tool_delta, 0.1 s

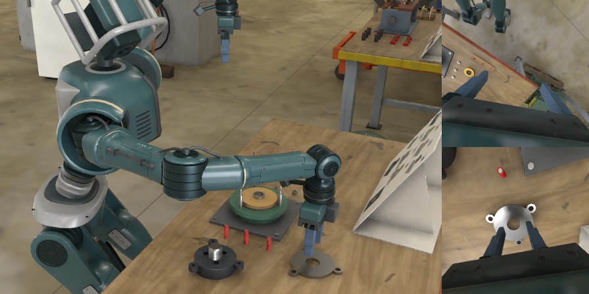R 222 769 1088, -1 100 0, 44 0 90, 44. L 24 528 1747, 0 100 0, 4 0 100, 110. Base. Camera 822, 1 44 90, 100 -2 0

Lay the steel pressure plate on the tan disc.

R494496514500499498500 L500500500
